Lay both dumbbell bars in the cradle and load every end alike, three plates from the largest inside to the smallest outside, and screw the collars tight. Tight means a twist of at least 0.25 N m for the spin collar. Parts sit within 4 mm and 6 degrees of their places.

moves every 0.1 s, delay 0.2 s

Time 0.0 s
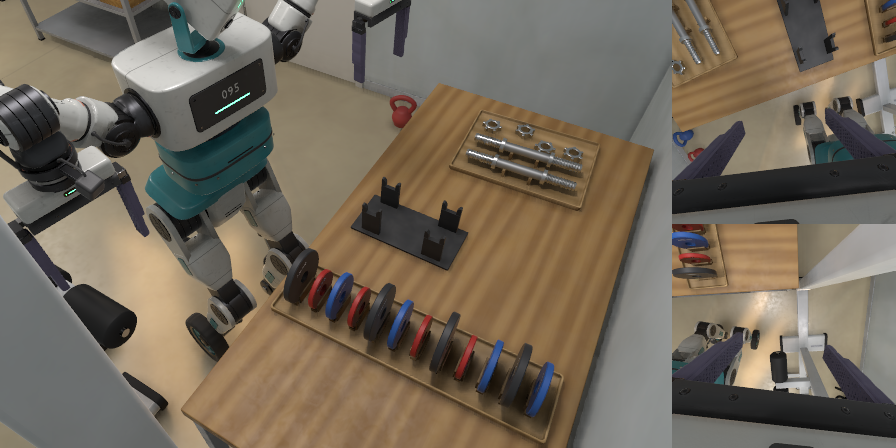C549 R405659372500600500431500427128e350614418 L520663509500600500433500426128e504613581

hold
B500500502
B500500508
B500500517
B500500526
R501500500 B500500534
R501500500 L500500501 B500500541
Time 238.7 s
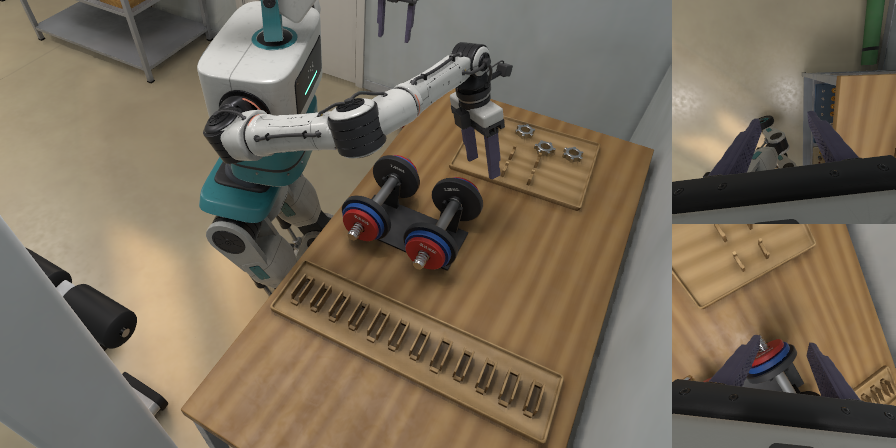C549 R580703466528595488529480407075e505639425 L540708620500600500592500460075e479672652

R510497494504517496500
R510497494503517496500e501496505
R511497493503517495500e500496504
R510497493504517495500e500498503
R510498493504516495500
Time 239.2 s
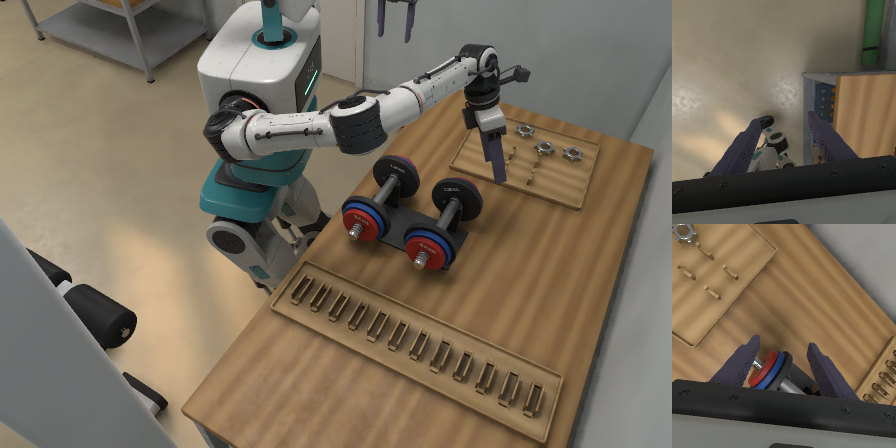C549 R586702462532593485495486401075e506638426 L540708620500600500592500460075e479672652

R510498493503516495500
R510498493503517495500
R510498493504517495500
R509498493504515496500
R507498494503513496500
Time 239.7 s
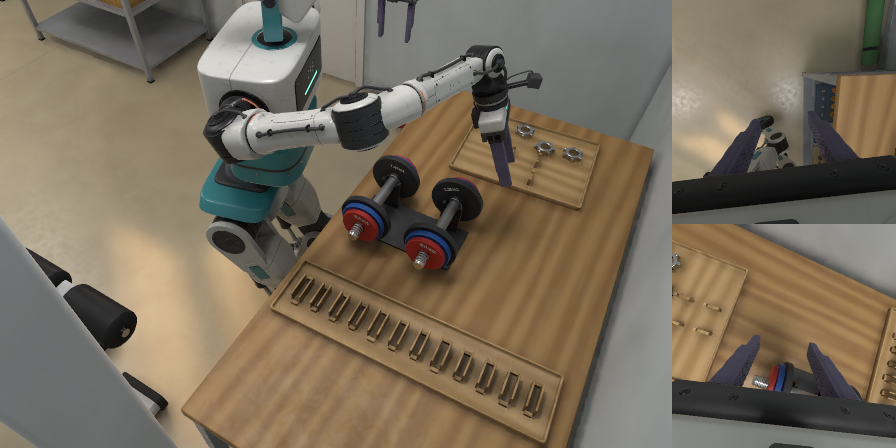C549 R592701458535592481462495407075e507639428 L540708620500600500592500460075e479672652

R505499496502510497500
R503499498501506498500
R502499499501503499500
hold
R500500500500500500500
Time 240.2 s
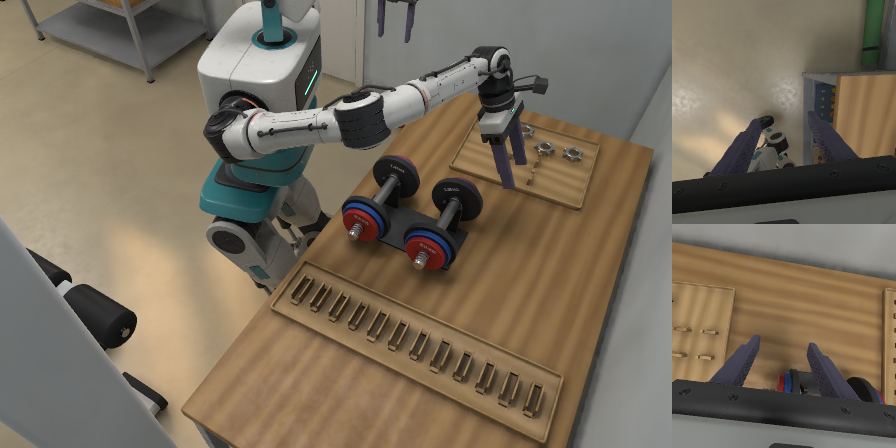C549 R594700456536591478448500415075e507639430 L540708620500600500592500460075e479672652

hold
hold
B500500507
B500500519
R500500501 B500500533
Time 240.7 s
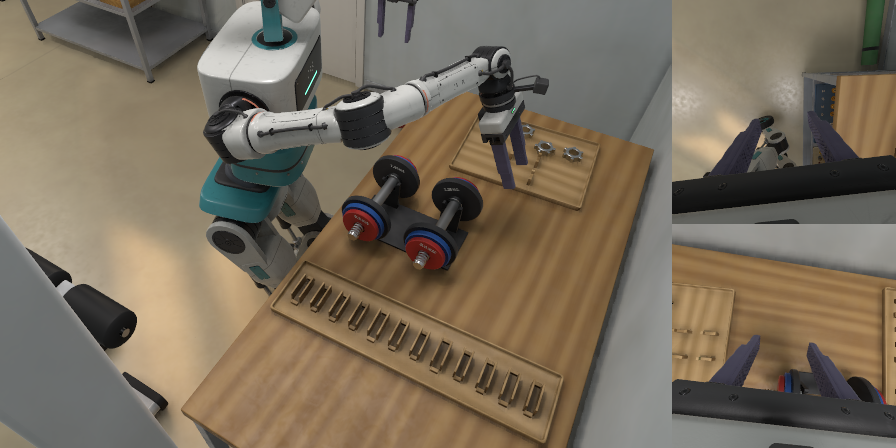C549 R595700457536591479448500414075e508639430 L539708620500600500592500461075e478672653

R500500502 L499500501 B500500545
L499500501 B500500555
R500500501 B500500562
B500500568
R500500501 B500500572
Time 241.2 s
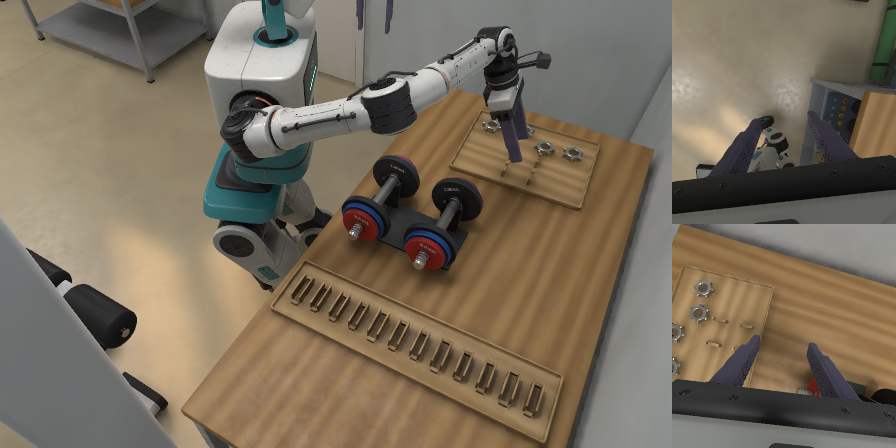C549 R603700486539591485465500406075e523639444 L519708636500600500598500478075e453672656

L499500501 B500500573
B500500570
L500500500 B500500566
B500500559
B500500550
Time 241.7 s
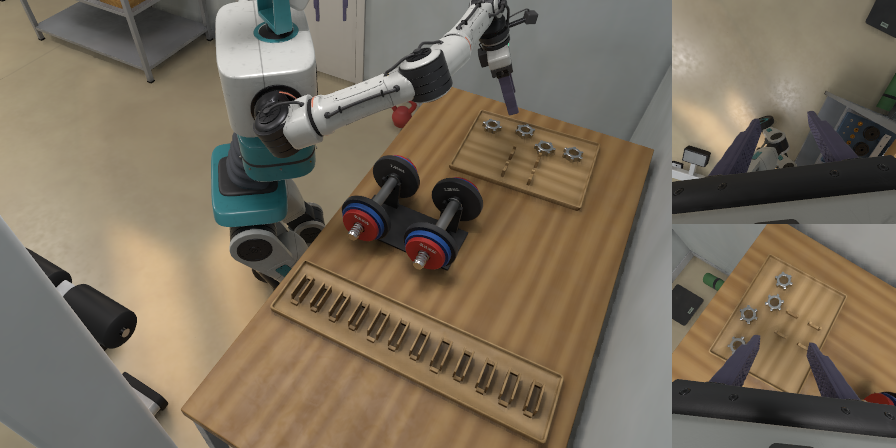C549 R606700530542591496491500400075e541639468 L485708652501600500600500505075e416672653

R501500499 B500500539
L501500499 B500500527
R501500498 B500500513
L502500499
hold
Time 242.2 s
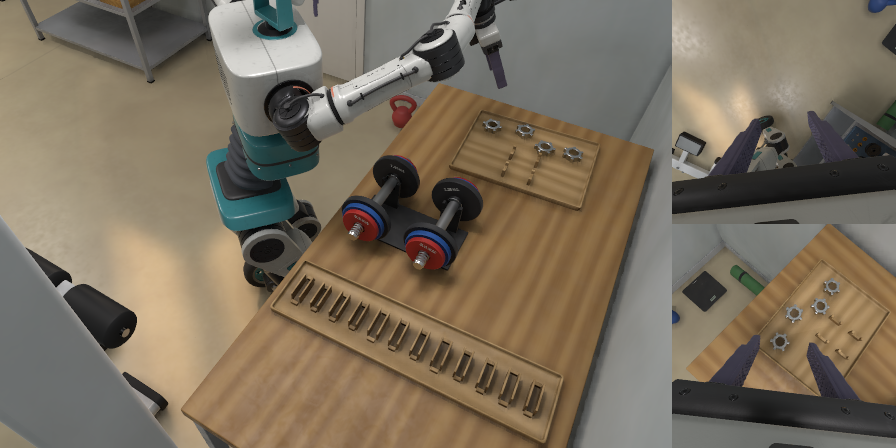C549 R604700551542591502504500400075e547639481 L467708656501600500598499519075e398672648

hold
hold
R500507500
R501516500
R501526501
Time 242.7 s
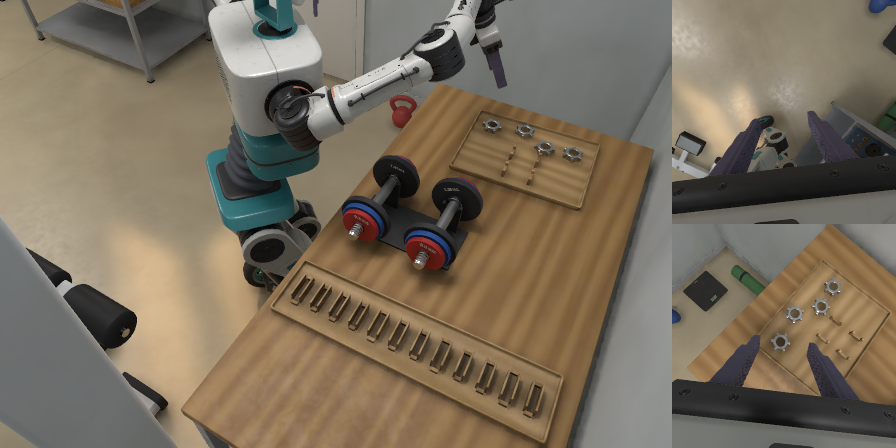C549 R604701551542591502504500400075e547640480 L468708656500600500598500518075e399672649

R501533501
R501538501
R502540502e504515503
R502539503
R501535502
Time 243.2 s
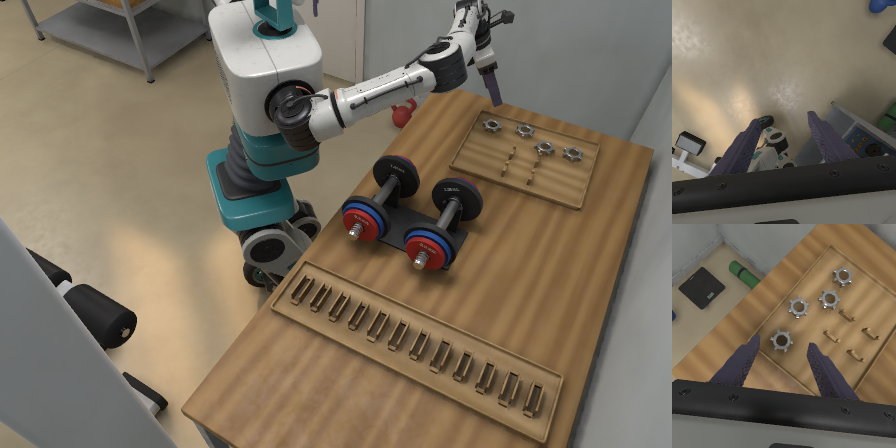C549 R605720551542591502504500400075e550648481 L468708656500600500598500518075e399672649

R502527501
R502520501
R504516501
R505514500
R505513500
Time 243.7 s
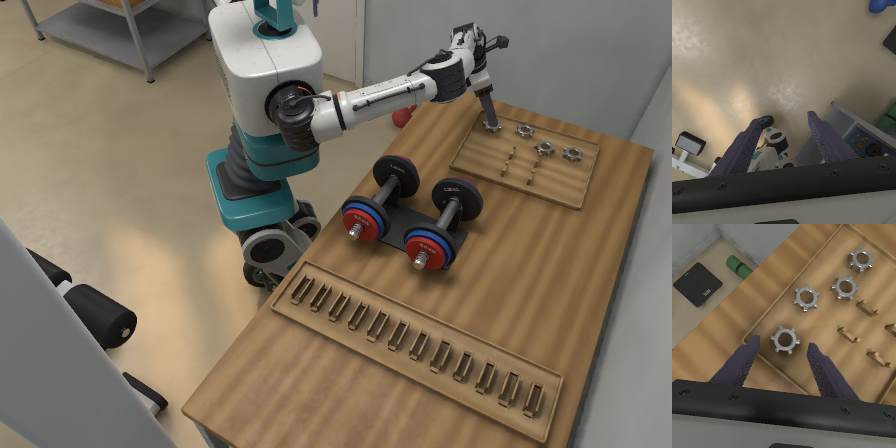C549 R606734552542591502504500400075e552655483 L468708656500600500598500518075e399672649

R506511500
hold
R501502500
hold
hold
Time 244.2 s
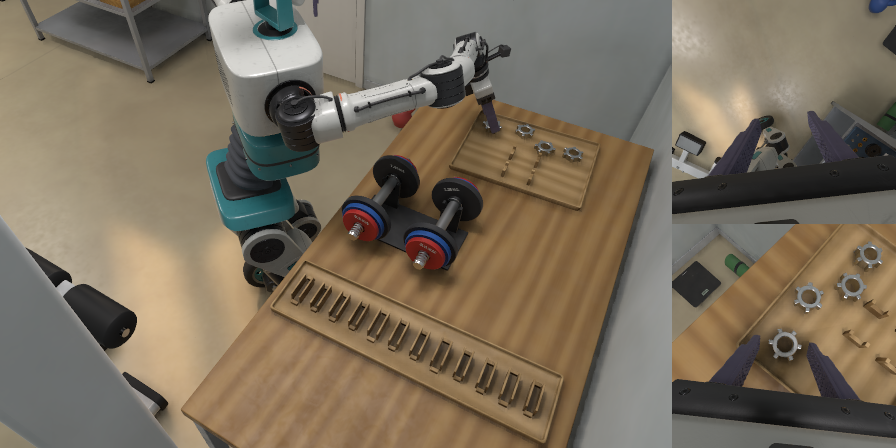C549 R608739552542591502504500400075e552659484 L468708656500600500598500518075e399672649

R501503500
R502506500
R503507500
R503507500e500502503
R503507500e499501503
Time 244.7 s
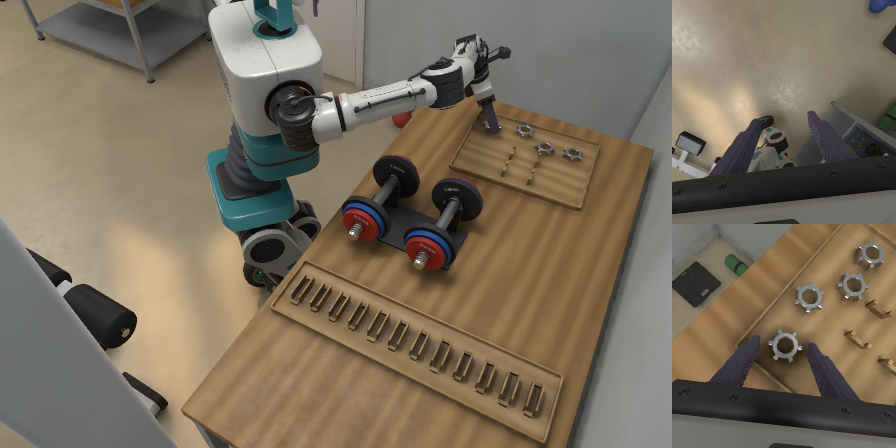C549 R609741552542591502504500400075e552660484 L468708656500600500598500518075e399672649

R503506500
R502503500
hold
R499500500500500500460
R500500500500500500460
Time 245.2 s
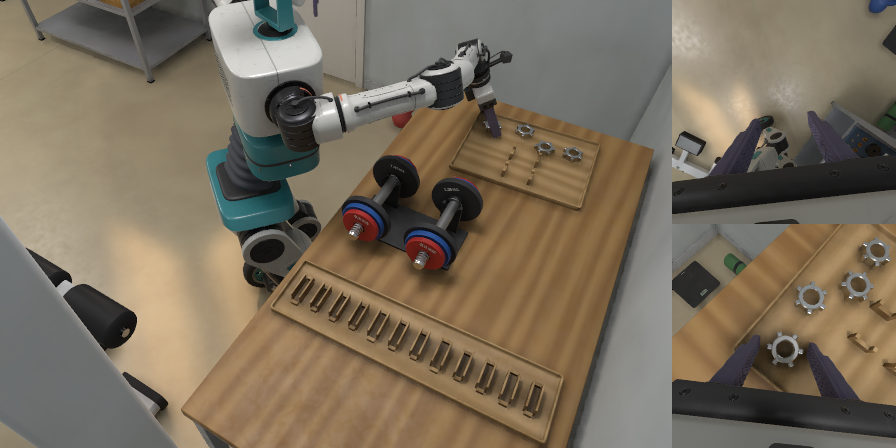C549 R610743552542591502504500400075e552661485 L468708656500600500598500518075e399672649

R500500500500500500460
hold
R500500500500500500460
R500500500500500500460
R500500500500500500490
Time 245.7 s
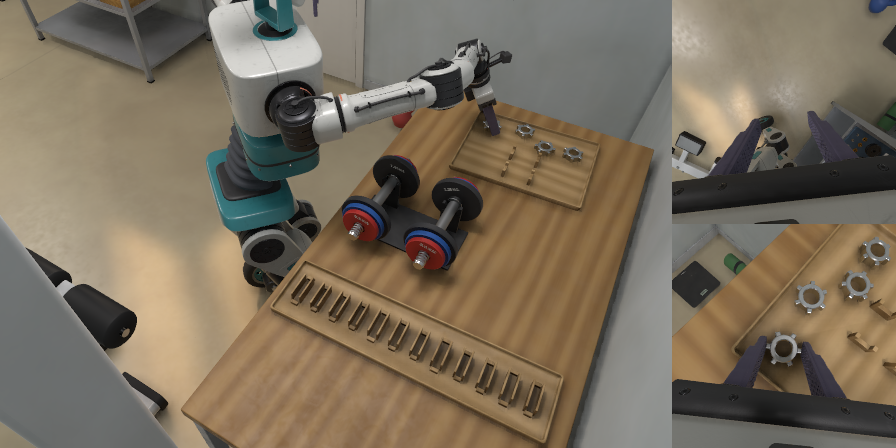C549 R610743552542591502504500400055e552661485 L468708656500600500598500518075e399672649

R500500500500500499490
R500500500500500499490
R500500500500500500500
hold
hold
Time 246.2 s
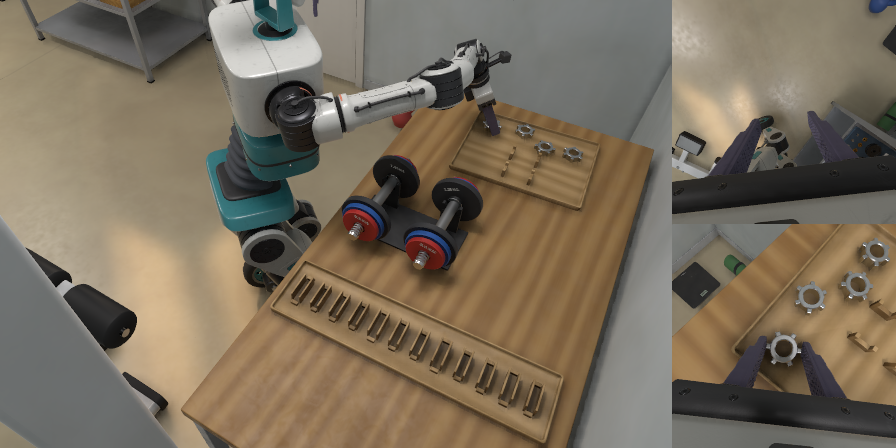C549 R610743552542591502504500400055e552661485 L468708656500600500598500518075e399672649

R500492500
R500484500
R501475500
R501469500
R500466500
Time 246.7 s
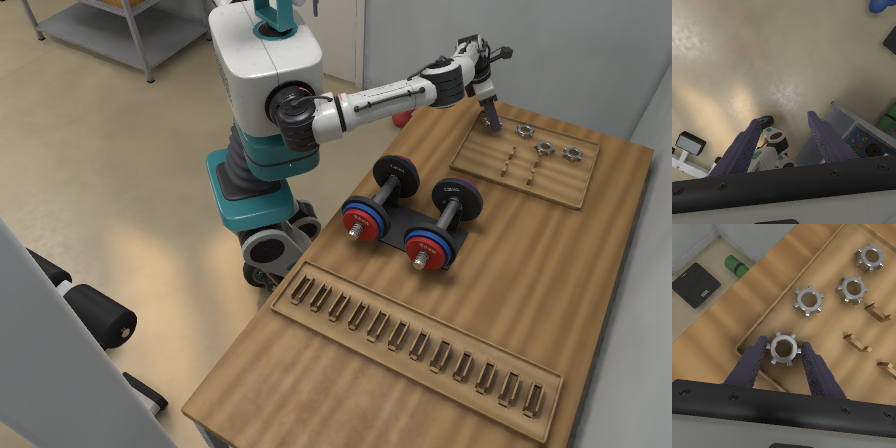C549 R610737552542591502504500400055e552658484 L468708656500600500598500518075e399672649

R500467499e497482499
R500468499
R498469499
R495472495501501501500
R492476492502502503500
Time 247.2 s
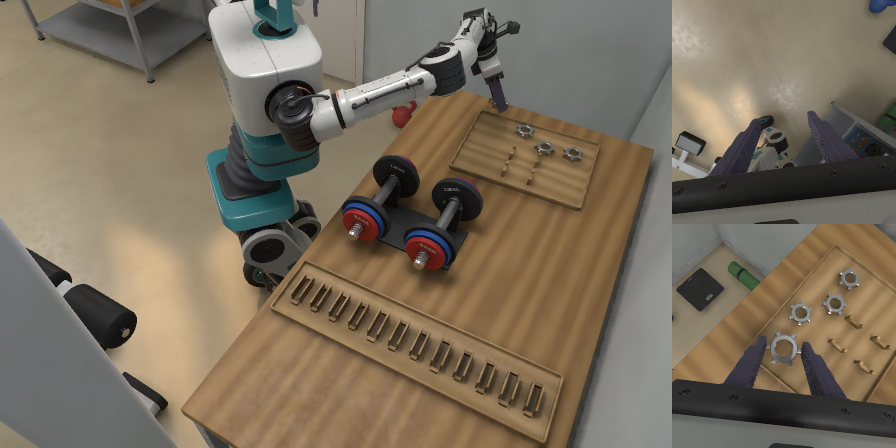C549 R610719552542591502504500400055e550649483 L468708656500600500598500518075e399672649

R488483490504505507500
R485489490506508510500
R483493489508509512500
R482495487509508513500e502498478
R481497485508509513500
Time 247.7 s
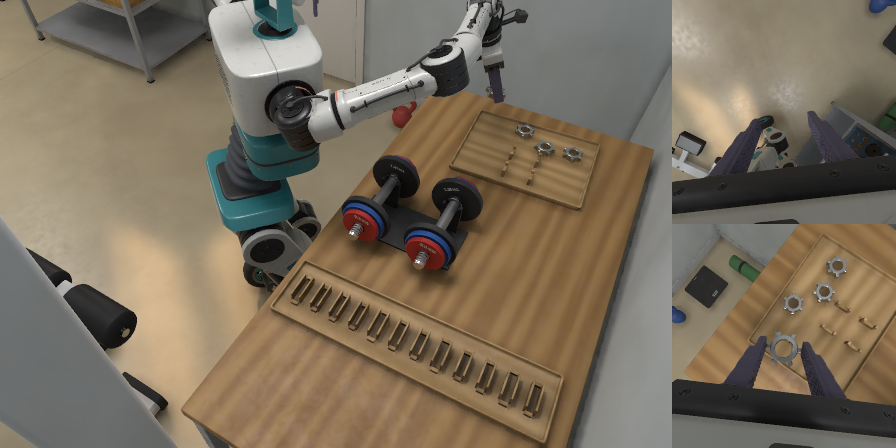C549 R603711547530595507493510401055e550646474 L468708656500600500598500518075e399672649

R481497484508509513500
R481497484508509513500
R481496484508509513500
R480497485508509513500
R480498485508509512500
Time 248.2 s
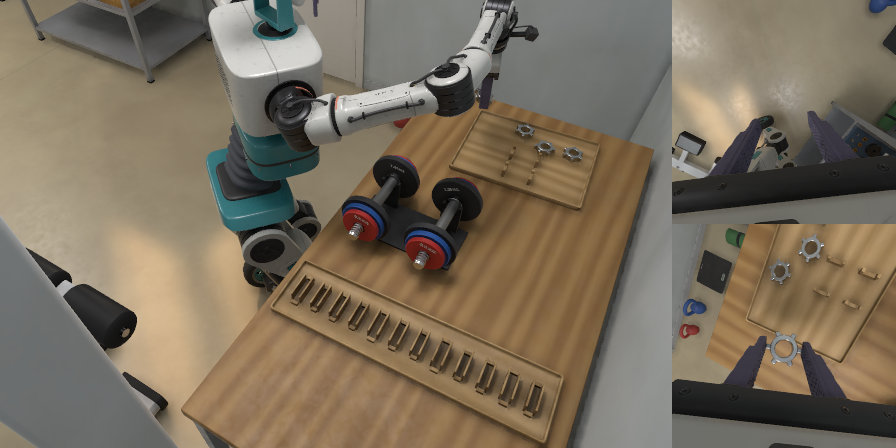C549 R592709538508598520472522406055e551648459 L468708656500600500598500518075e399672649

R480497484508509512500
R480496485508508513500e494506470
R480496486509508513500
R480496486508509513500
R480496486508509513500
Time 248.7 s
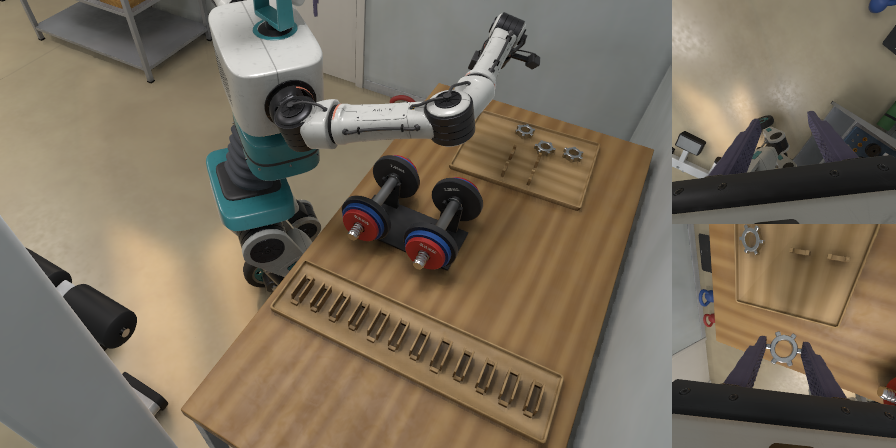C549 R581707530490593536451527417055e548652442 L468708656500600500598500518075e399672649

R481495486508509513500
R481494485508509513500
R481494484509508513500
R482494485509508513500
R482495485508509513500
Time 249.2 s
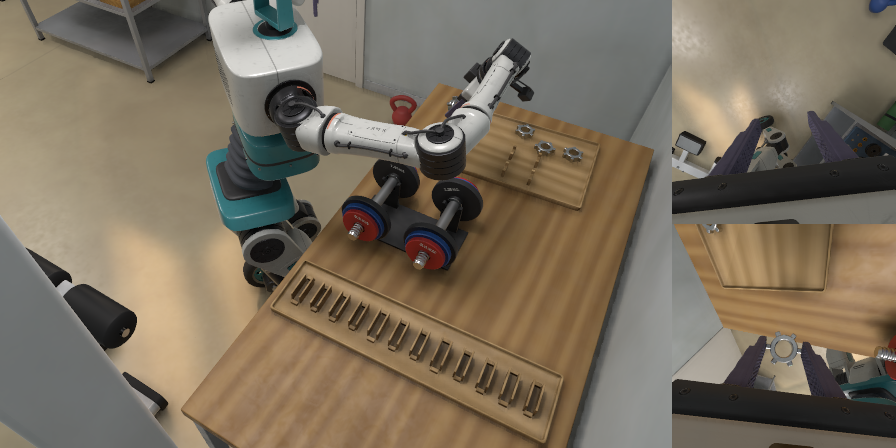C549 R570704522477581553431525432055e542659426 L468708656500600500598500518075e399672649

R482495484508509513500
R483494484508508513500
R483493484508508512500
R483494485509509512500
R483494485509509513500
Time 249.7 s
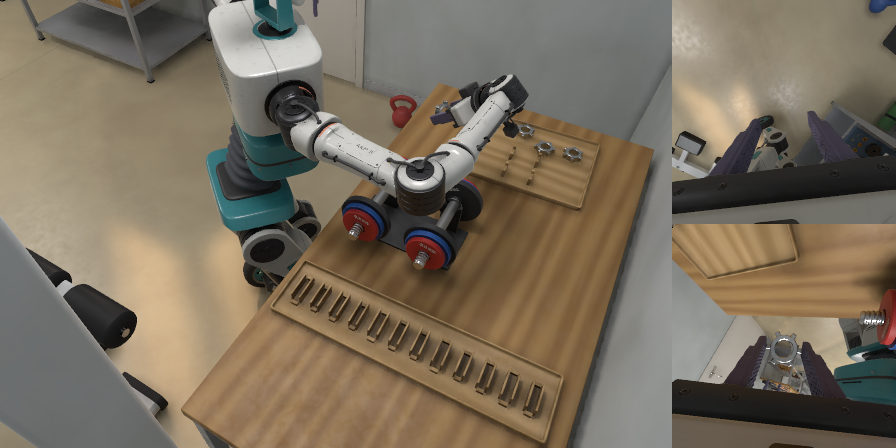C549 R560701514470565570416516449055e531665411 L468708656500600500598500518075e399672649

R484495485508508513500
R486495487507507511500
R487495489507507510500
R490497491505505508500
R494498493503503505500
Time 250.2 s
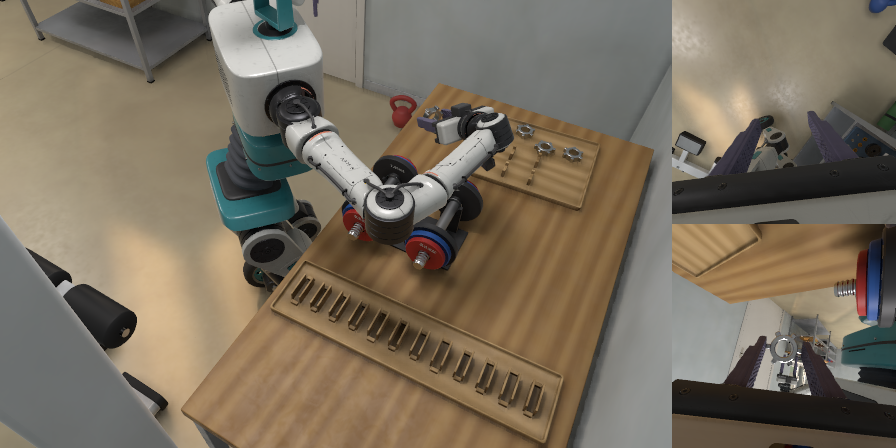C549 R551698506470546584406503465055e516669400 L468708656500600500598500518075e399672649

R497499497
hold
hold
R500499500
hold
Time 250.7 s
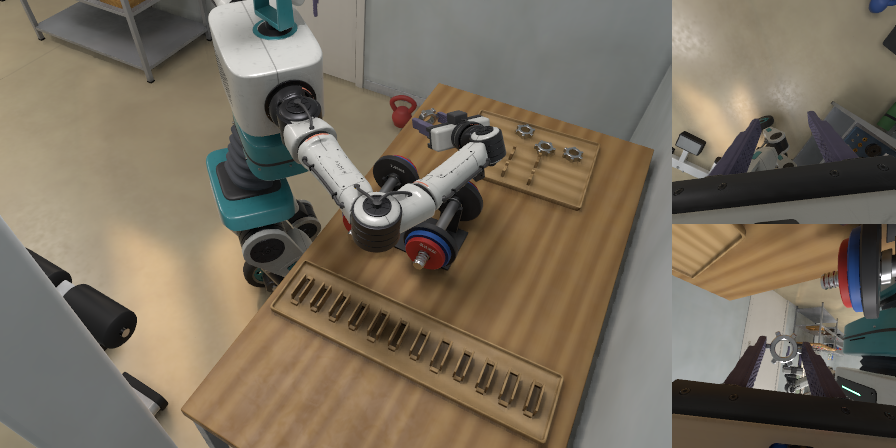C549 R550697505470543585405499467055e513670398 L468708656500600500598500518075e399672649

hold
B500500497
B500500490
B500500480
R500500499 L501500500 B500500469
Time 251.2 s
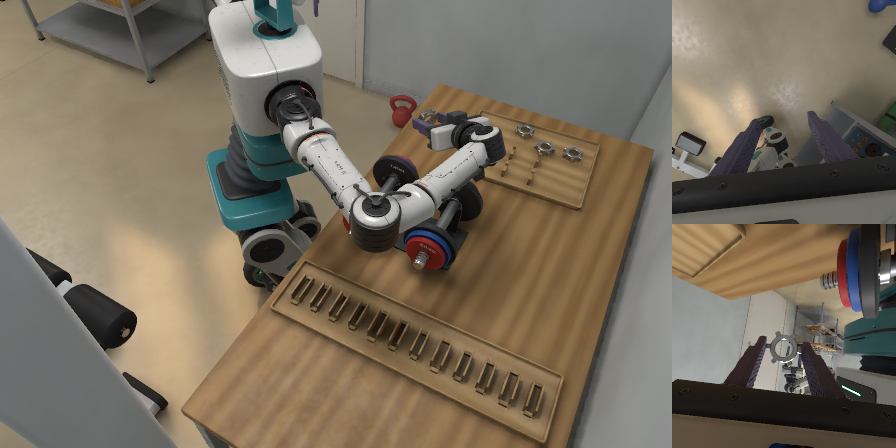C549 R550697503471543586405499468055e511670397 L470708656500600500599500517075e401672649

B500500459
R500500499501501500500 B500500450
L500500499 B500500443
B500500436
L501500500 B500500431
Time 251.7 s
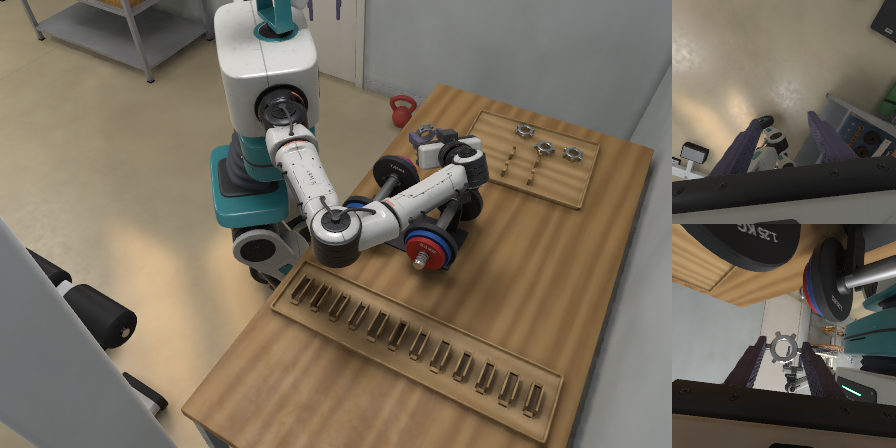C549 R545697486487542590401500486055e489670388 L492708649500600500600500500075e423672655

B500500427
B500500424
R499499499 B500500422
B500500423
B500500425
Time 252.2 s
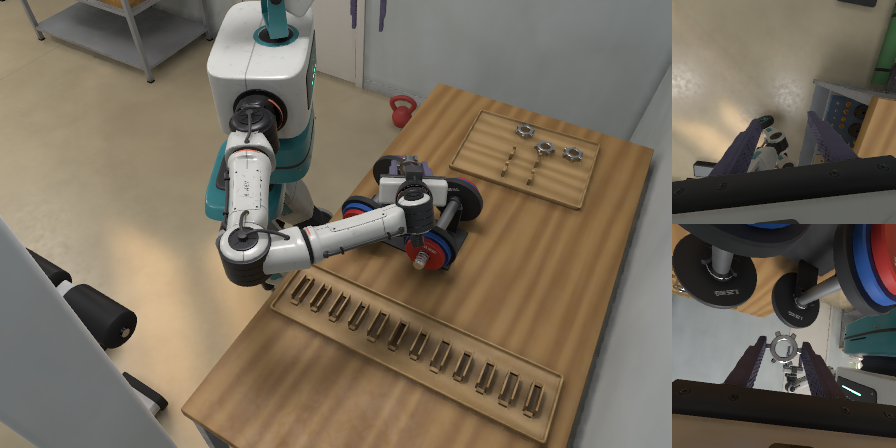C549 R531697459513542590401500514055e450670381 L527708630500600500596500472075e463672656

B500500429
R500500501 B500500434
B500500440
R500500500500499501500 B500500447
B500500455
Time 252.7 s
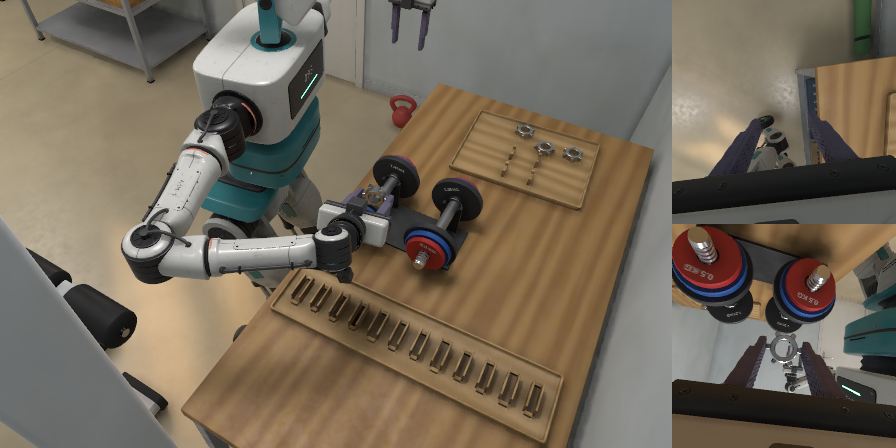C549 R512697438536542583408500540055e413670384 L554708605500600500585500448075e498672646

R501499501500500500500 L499500501 B500500465
B500500475
B500500485
R501500500 L500500501
hold
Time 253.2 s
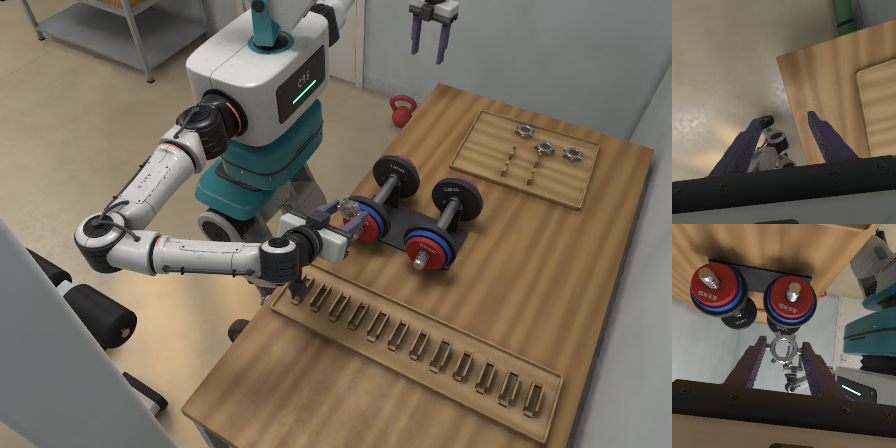C549 R502697430546542578414499551055e397670389 L563708591500600500578500437075e513672639

hold
hold
hold
hold
hold
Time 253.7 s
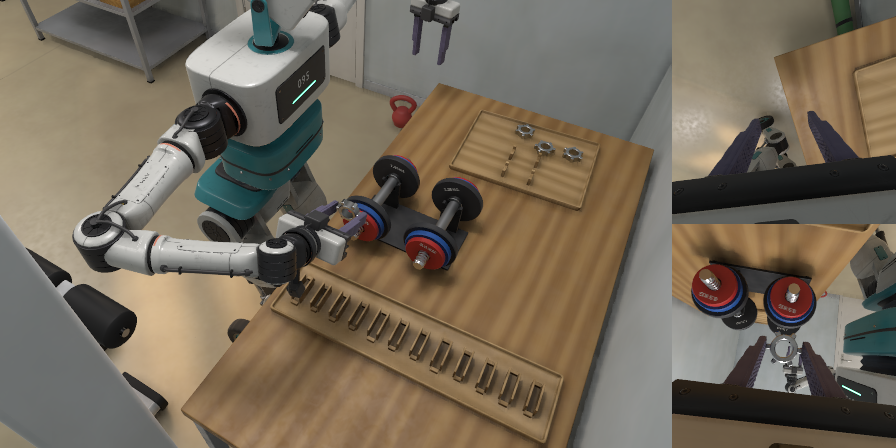C549 R502697430546542578414499551055e397670389 L563708591500600500578500437075e513672639

hold
hold
hold
hold
hold
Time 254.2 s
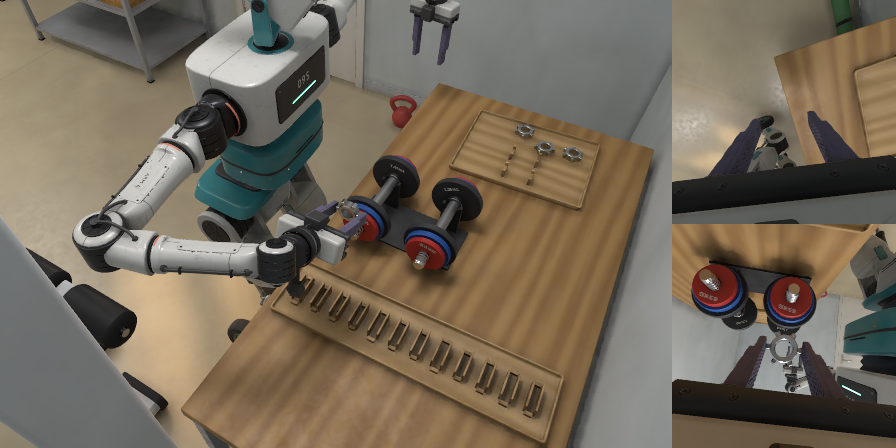C549 R502697430546542578414499551055e397670389 L563708591500600500578500437075e513672639

hold
hold
hold
hold
hold
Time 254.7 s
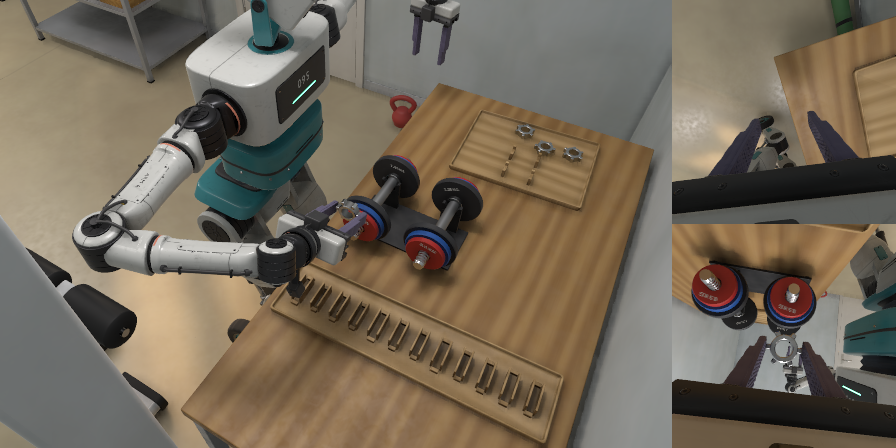C549 R502697430546542578414499551055e397670389 L563708591500600500578500437075e513672639

hold
hold
hold
hold
hold
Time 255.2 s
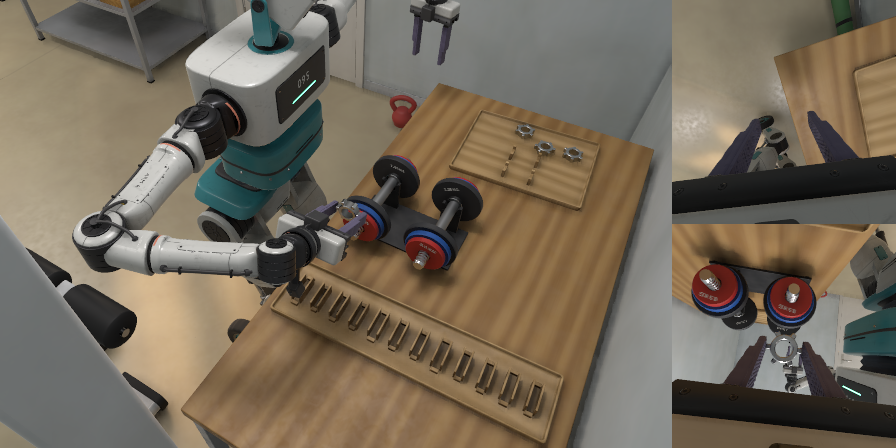C549 R502697430546542578414499551055e397670389 L563708591500600500578500437075e513672639

hold
hold
hold
hold
R500502500499500498500 L506501495501502499500
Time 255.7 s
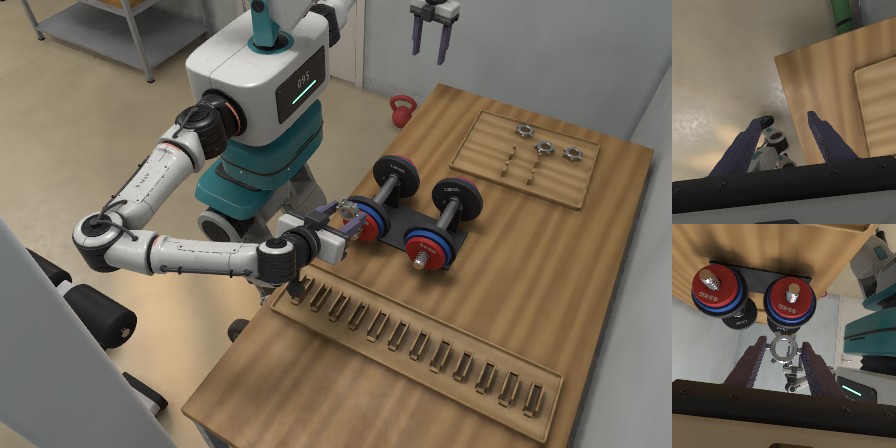C549 R502697430546542578414499551055e397670389 L563708591500600500578500437075e513672639

R500505500497500495500 L514502488501504498500
R500509499496500492500e492504503 L522504480502506497500
R500511499495500490500e490503504 L529505474503508495500
R500511500494500490500e490500505 L534506469503510494500
R500510500494500490500 L536508466503511494500
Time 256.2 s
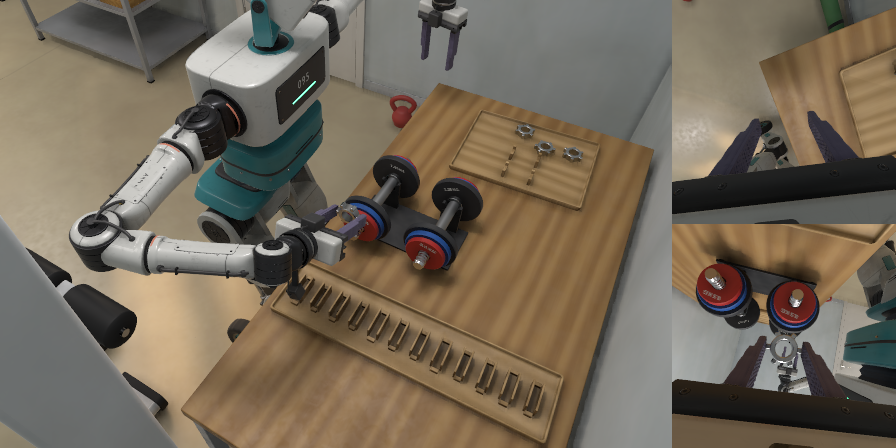C549 R502701430550542576414512550055e394671390 L572710583505600503572498431075e523670634

R500511500494500489500 L537509466503511494500
R500512500494500489500 L538509466503511493500
R500512500494501490500 L538508466503511493500
R500511501494501490500 L537508466503511493500
R500511501494500489500 L537507466503511493500e524496472
